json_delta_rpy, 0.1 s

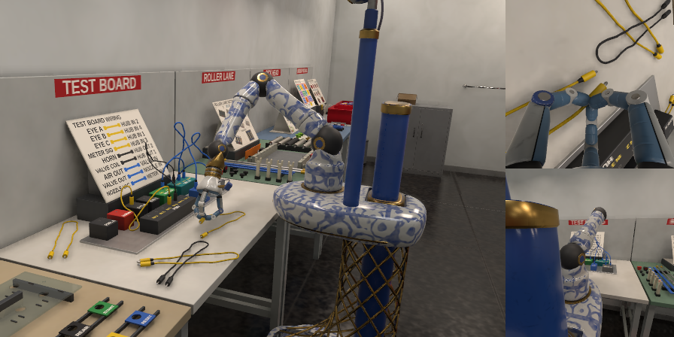R 408 279 49, -4 53 -85, 83 49 26, 2, tips 0 -9 132, 7 4 127, -7 8 133. Base. Camera -187 1570 597, 31 -92 -25, -94 -33 5

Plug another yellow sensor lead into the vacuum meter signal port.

{"arm": {"position": {"x": 2.0, "y": -4.9, "z": 20.6}, "rotation": {"roll": -2.3, "pitch": -0.9, "yaw": 3.5}, "grip": 0.00}}
